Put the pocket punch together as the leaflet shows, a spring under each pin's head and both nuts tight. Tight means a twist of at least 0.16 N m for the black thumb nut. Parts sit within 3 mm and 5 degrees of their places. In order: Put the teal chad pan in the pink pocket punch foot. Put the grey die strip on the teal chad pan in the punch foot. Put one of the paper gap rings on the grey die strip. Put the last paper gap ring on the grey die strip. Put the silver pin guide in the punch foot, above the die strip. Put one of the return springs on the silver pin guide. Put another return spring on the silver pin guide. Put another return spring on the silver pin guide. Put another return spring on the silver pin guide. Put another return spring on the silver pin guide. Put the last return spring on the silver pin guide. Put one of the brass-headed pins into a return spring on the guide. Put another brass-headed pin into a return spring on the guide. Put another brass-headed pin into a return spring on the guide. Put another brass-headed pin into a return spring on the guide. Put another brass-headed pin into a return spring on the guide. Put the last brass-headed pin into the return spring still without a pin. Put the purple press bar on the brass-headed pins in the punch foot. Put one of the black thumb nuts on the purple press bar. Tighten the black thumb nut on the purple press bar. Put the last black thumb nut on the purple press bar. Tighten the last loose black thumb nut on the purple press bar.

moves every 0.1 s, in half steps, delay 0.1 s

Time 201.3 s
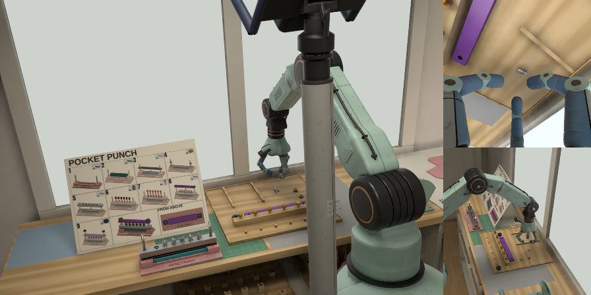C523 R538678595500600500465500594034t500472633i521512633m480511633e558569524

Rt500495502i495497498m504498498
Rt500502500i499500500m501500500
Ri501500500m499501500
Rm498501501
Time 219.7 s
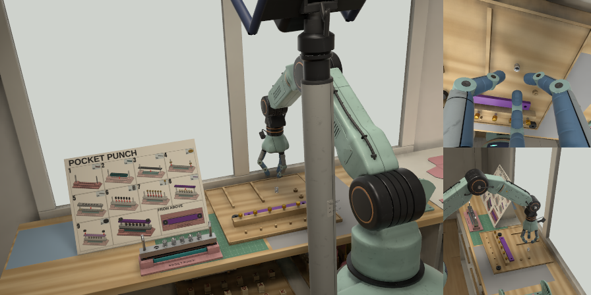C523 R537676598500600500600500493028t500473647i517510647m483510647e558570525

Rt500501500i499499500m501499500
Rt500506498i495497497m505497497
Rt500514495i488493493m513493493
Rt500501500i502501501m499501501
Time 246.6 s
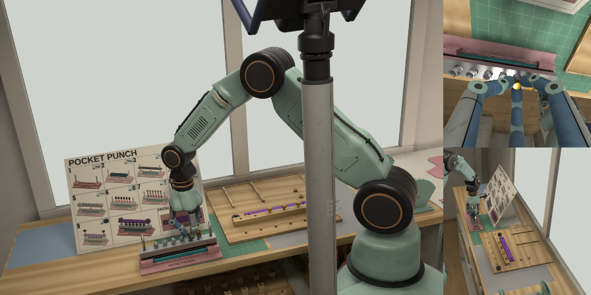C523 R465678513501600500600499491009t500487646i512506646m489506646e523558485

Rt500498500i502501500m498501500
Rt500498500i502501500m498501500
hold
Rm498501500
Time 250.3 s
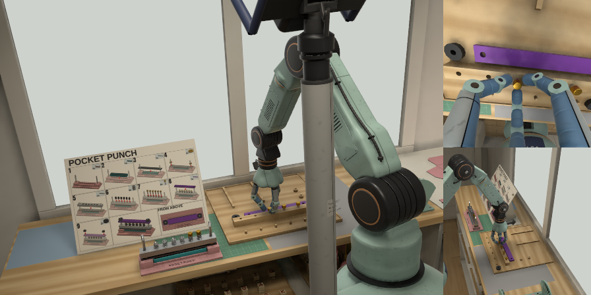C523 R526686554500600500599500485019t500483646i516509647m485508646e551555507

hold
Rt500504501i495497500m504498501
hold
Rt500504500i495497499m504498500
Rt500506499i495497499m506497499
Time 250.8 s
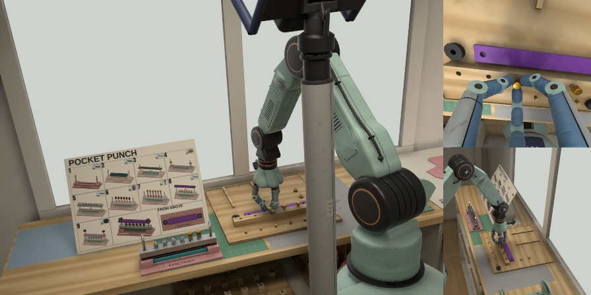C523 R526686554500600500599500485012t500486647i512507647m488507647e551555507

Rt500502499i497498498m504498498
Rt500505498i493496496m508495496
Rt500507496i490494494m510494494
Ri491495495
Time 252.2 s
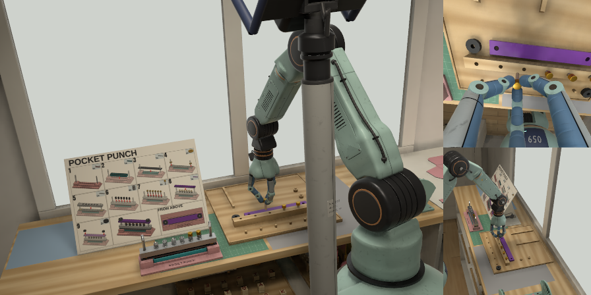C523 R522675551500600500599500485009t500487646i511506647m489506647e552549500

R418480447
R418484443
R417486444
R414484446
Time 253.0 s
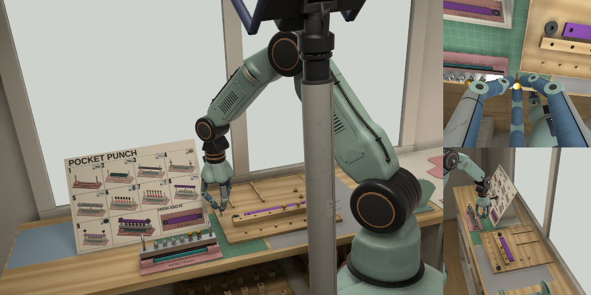C523 R485666528500600500599500485009t500487646i511506647m489506647e538548487

R421488450
R422490453
R434500460
R448514468
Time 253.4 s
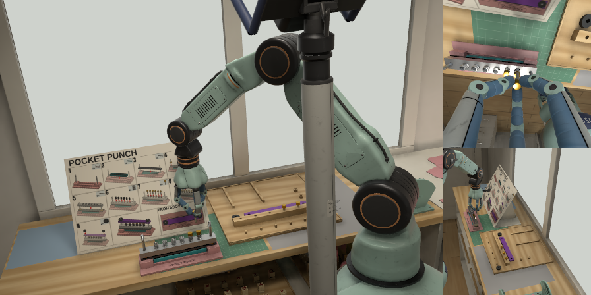C523 R467663517500600500599500486009t500487646i511506647m489506647e530552483

R468526478
R483530489
R494518498
hold
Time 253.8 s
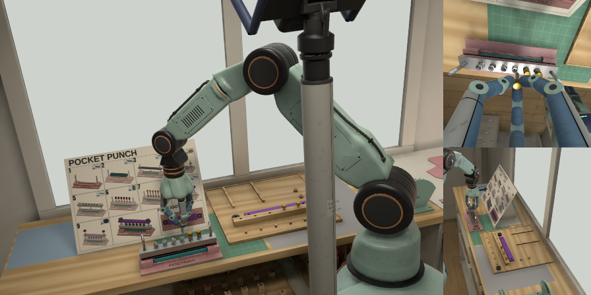C523 R459668512500600500599500486009t500487646i511506647m489506647e524556482

R500500500
hold
hold
R499504497497500501500
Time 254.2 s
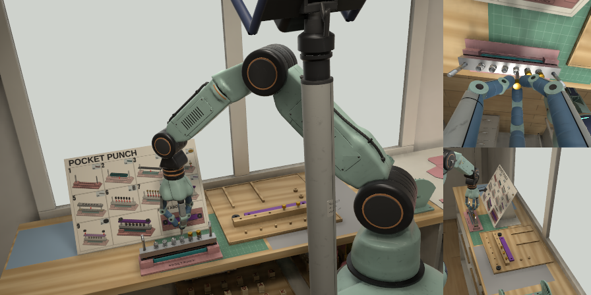C523 R459669512500600500599500486009t500487646i511506647m489506647e524556482

R498506495
R499508497497500501500
R500508500
R500512500
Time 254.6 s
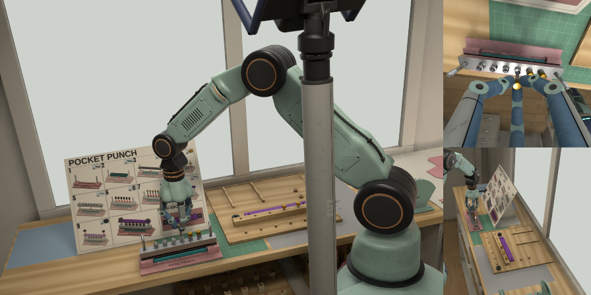C523 R458670511499600498599501486009t500487646i511506647m489506647e523557483

R500514500
R500516500
R500516500
R500516500
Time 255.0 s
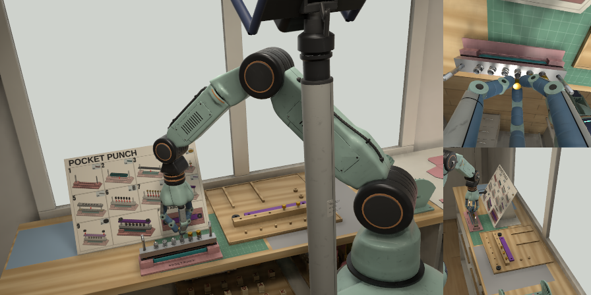C523 R458674511499600498599501486009t500487646i511506647m489506647e522558483

R500514500
R500512500
R500510500
hold
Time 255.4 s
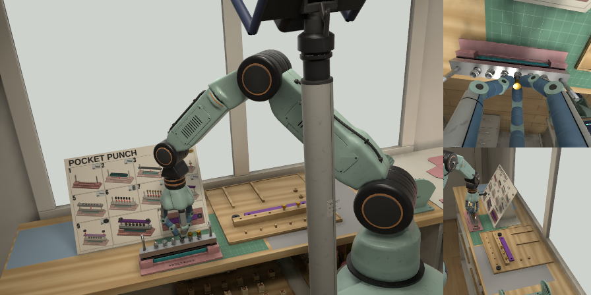C523 R458677511499600498599501486009t500487646i511506647m489506647e521560484

hold
R500500500
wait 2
R500506500
R500510500
hold
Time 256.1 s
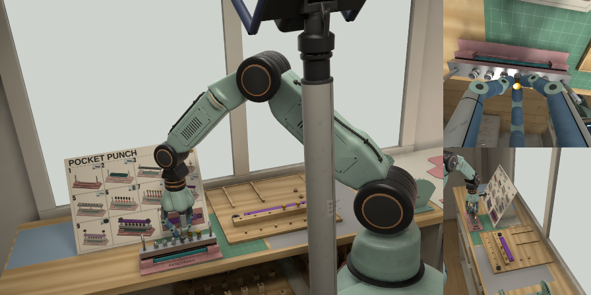C523 R458678511499600498599501486009t500487646i511506647m489506647e520560484

hold
hold
Rt500503499i495498498m504497498
Rt500500501i499500500m501500500
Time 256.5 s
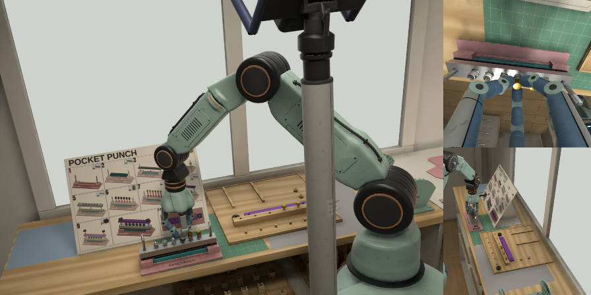C523 R458678511499600498599501486009t500487646i511506647m489506647e520561484

Rt500498500i502501500m498501500
Rt500496499i504502499m497502499
Ri503502499m497502499
Rm497502500
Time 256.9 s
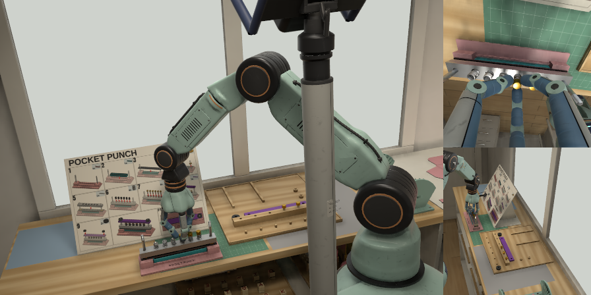C523 R458678511499600498599501486015t500484646i514508646m487508647e520561484

hold
hold
hold
Rt500499501
R500488500
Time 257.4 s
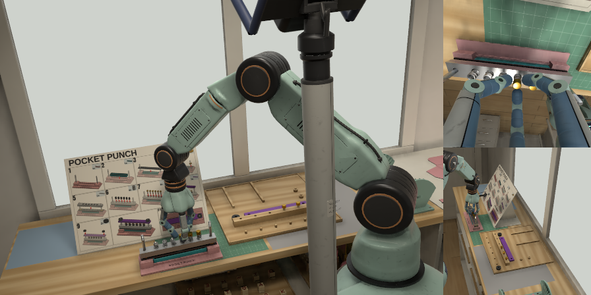C523 R458678511499600498599501486019t500483646i515509646m485509647e520560484

R499466502
R509448510
R527438524
R548448541
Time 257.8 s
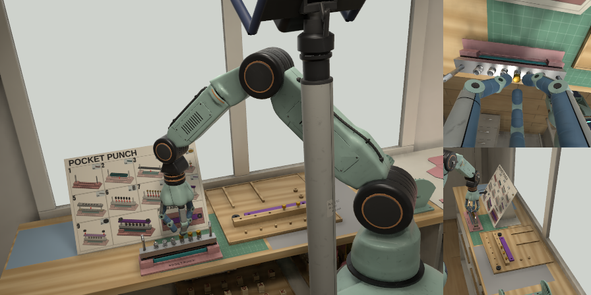C523 R459672512499600498599501486019t500482647i515509646m485509647e523557483

R568472556501500498500
R579494567
R580510569
R579516565
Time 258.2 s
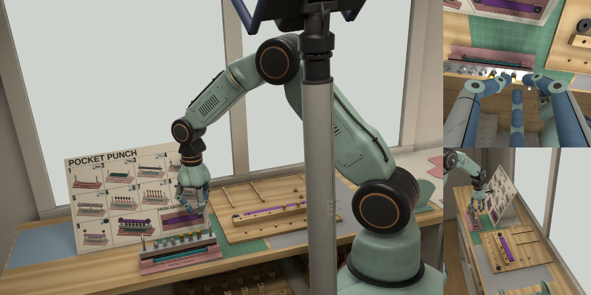C523 R473665524499600498599501486019t500482647i515509646m485509647e533551486

R582518559503500499500
R585516556
R586512554
R589514552
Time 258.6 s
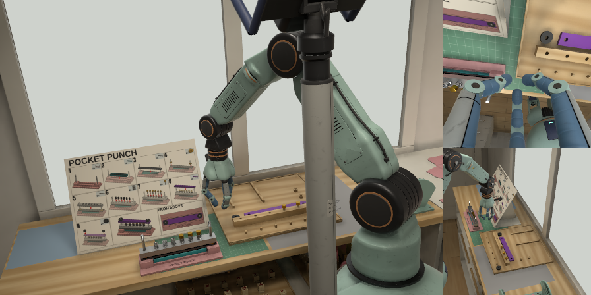C523 R491668537499600499599501486019t500482647i515509646m485509647e540550492

R590516545
R589516541503502499500
R594514539
R592514533
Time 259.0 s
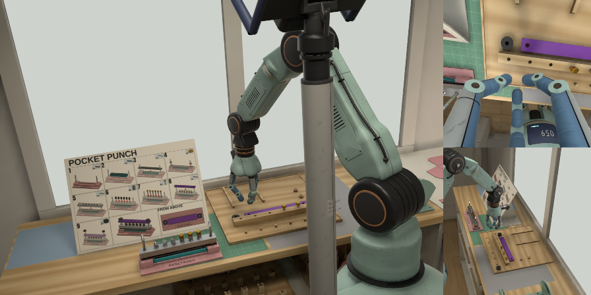C523 R511672547499600499599501485019t500482647i515509646m485509647e549549497

R589514532501500498500
R577516527
R567518525
R550522520
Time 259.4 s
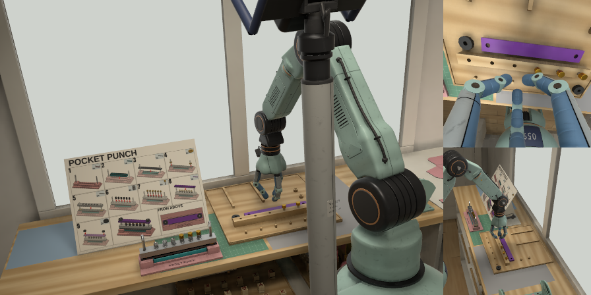C523 R530675554499600500599501485019t500482647i515509646m485509647e556548501

R533526514
R517520507
hold
hold
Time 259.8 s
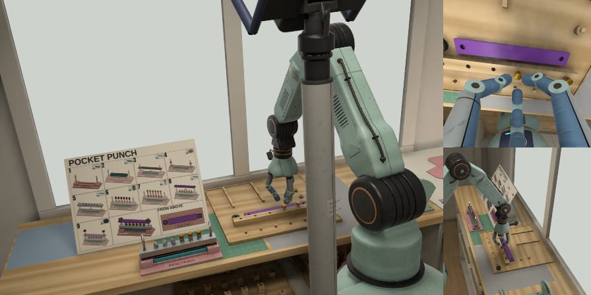C523 R538680557499600500599501485019t500482647i515509646m485509647e559550505

R500500500
hold
R500510500
R500528500501500498500
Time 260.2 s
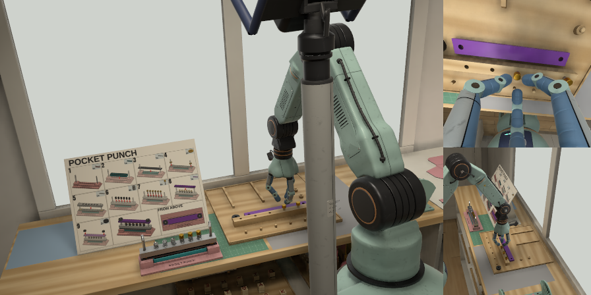C523 R539680557500600500599500485019t500482647i515509646m485509647e559550505

R499536502
R499528502
R500514500
hold
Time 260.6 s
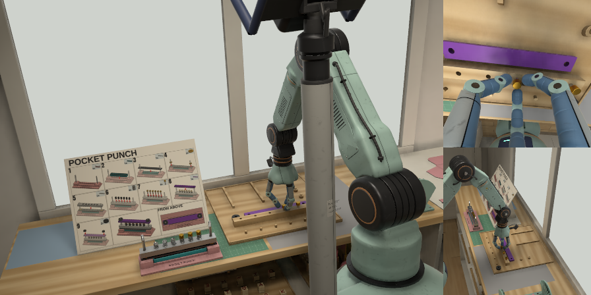C523 R539686557501600500599499485019t500482647i515509646m485509647e557554509

hold
R500500500
hold
Rt500506500i497498501m505497500
hold
Rt500506499i496498500m505497499
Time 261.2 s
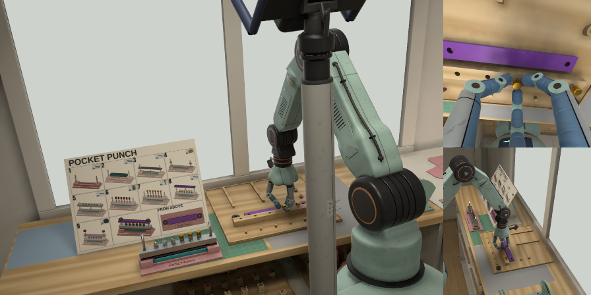C523 R539687557500600500599500485018t500483647i515509646m485509647e557554509

Rt500504500i495497500m505497500
Rt500502499i498499499m502499499
Rt500505497i494497496m506496496
Rt500508496i491495494m510494494
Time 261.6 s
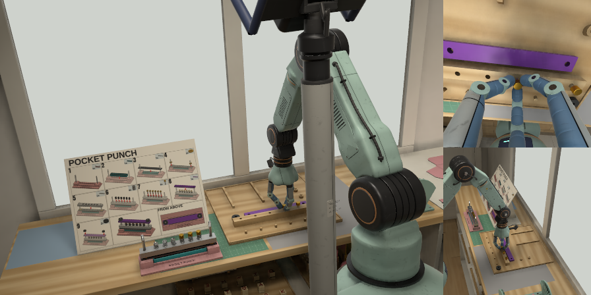C523 R539687557500600500599500485011t500487648i512507648m488507648e557554509

hold
Rt500507497i492495496
R500488500
R502464501
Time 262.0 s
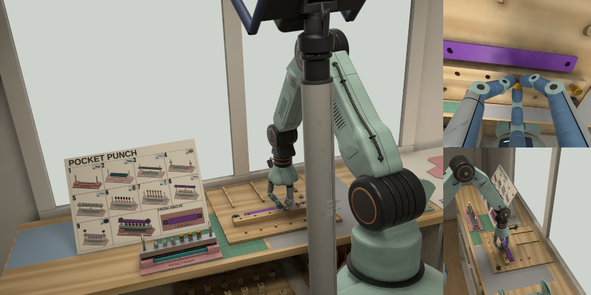C523 R539687557500600500599500485009t500488647i511507646m489507647e557554509

R486448497
R458440487
R427450477
R409466469
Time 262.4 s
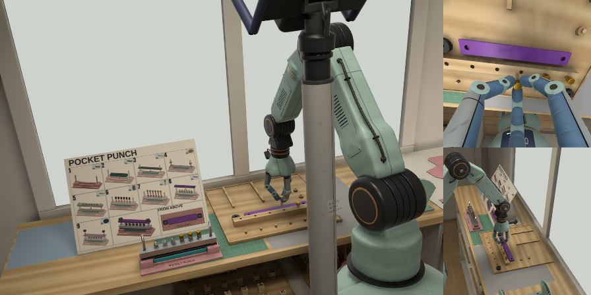C523 R535677556500600501599500485009t500488647i512507647m489507647e558549503

R401478466500498500500
R400484464
R402486460
R403486456499498502500
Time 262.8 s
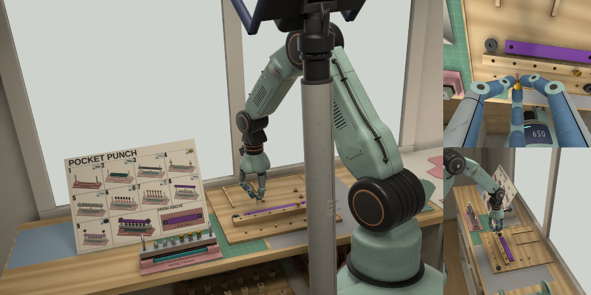C523 R513671549501600501599499486009t500488647i512507647m489507647e549548497

R405486453
R405486448
R408488445
R409486441
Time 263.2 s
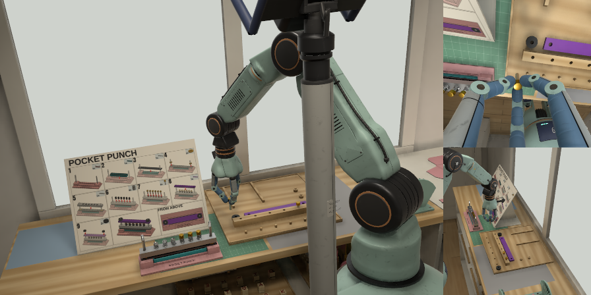C523 R492667539501600501599499487009t500488647i512507647m489507647e541550492

R413486438499498502500
R412486434
R415488433
R421490435
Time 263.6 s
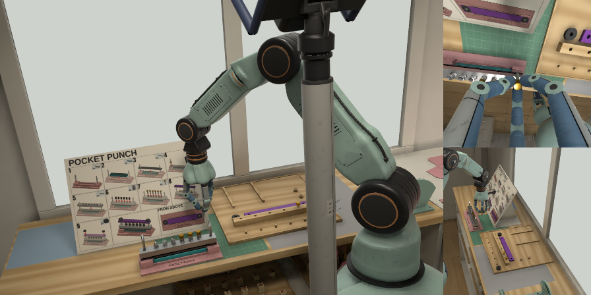C523 R472664525501600501599500488009t500488647i512507647m489506647e532552486

R428498443498498499500
R439510454
R457522467499498502500
R475528481
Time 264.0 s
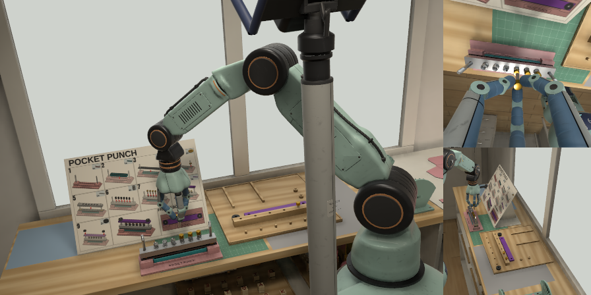C523 R456664512501600501599499489009t500488647i512507647m489506647e523557482

R489524491
hold
R500502500
hold
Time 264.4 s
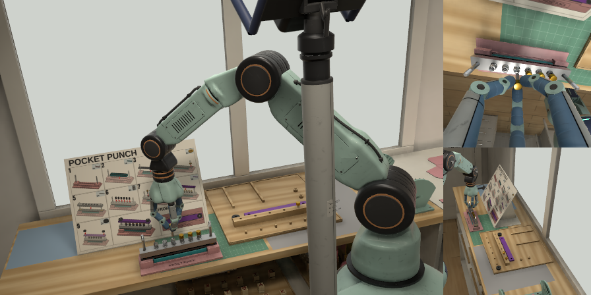C523 R452669510501600501599499489009t500488647i512507647m489506647e520559481

hold
R499502502
R497506501499500497500
R498508499
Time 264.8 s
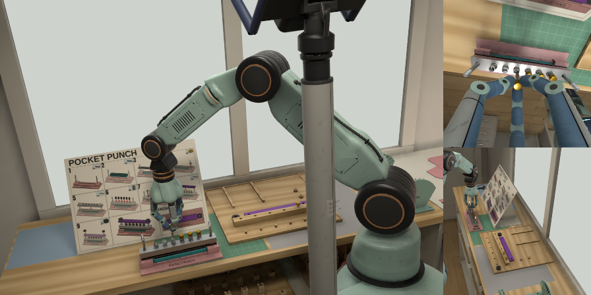C523 R452669510501600500599499489009t500488647i512507647m489506647e520559481

R498508499
R500510500
R500514500
R500516500
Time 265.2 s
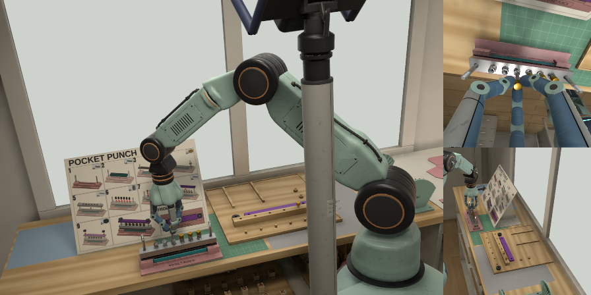C523 R452671510502600500599498489009t500488647i512507647m489506647e518561482

R500516500
R500516500
R500514500
R500512500
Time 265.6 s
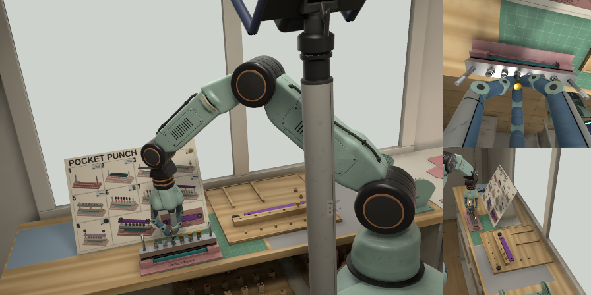C523 R452675510502600500599498489009t500488647i512507647m489506647e517562482

R500512500
R500510500
hold
hold
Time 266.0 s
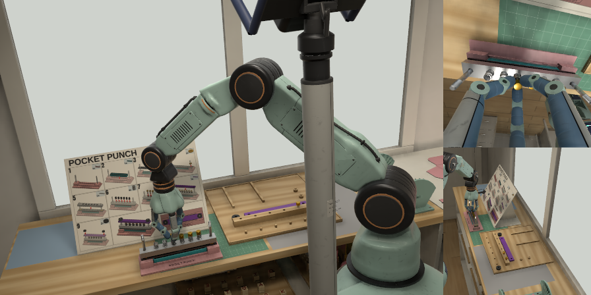C523 R452677510502600500599498489009t500488647i512507647m489506647e516564483

hold
R500502500
R500506500
R500508500
hold
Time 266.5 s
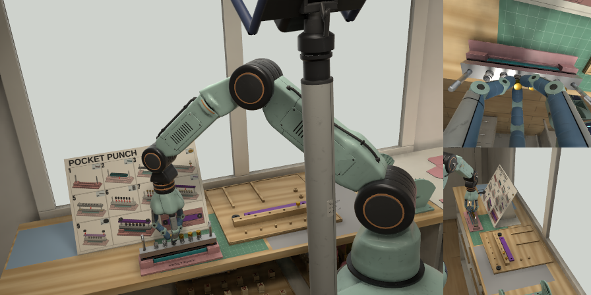C523 R452678510501600500599499489009t500488647i512507647m489506647e516564483

hold
hold
Rt500503499i496497498m504497498
Rt500501500i499500500m501500500
Rt500498500i502501500m498501500
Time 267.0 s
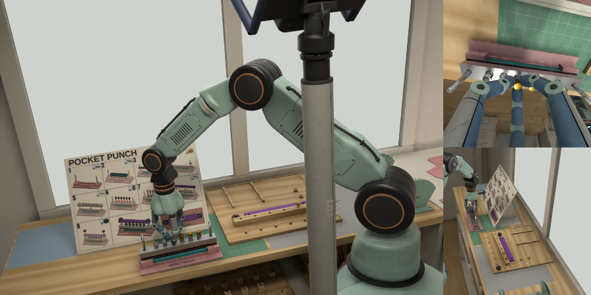C523 R452678510501600500599499489010t500488647i512507647m489506647e516564483

Rt500496500i504502500m497502500
Rt500496499m496502499
Ri502501500
Rt500498500m498501500
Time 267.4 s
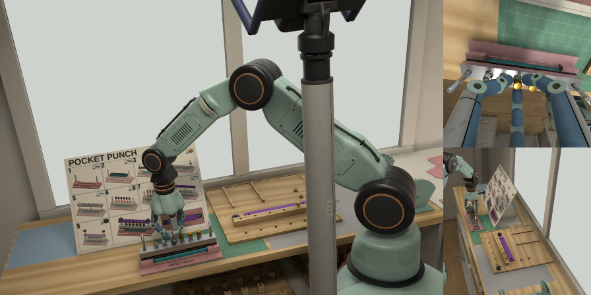C523 R452678510501600500599499489017t500484647i515509647m486509647e516564483

hold
hold
R500498500
R502486501
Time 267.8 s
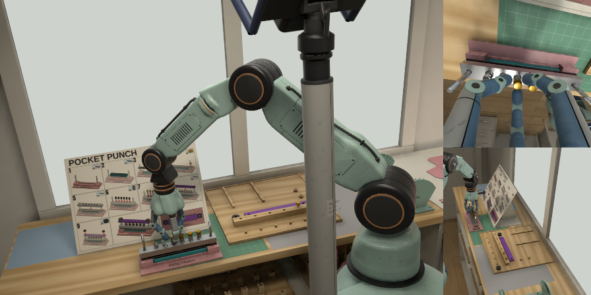C523 R452678510501600500599499489019t500483647i516509647m484509647e516564483

R502464501
R516450513
R540448534
R562462549
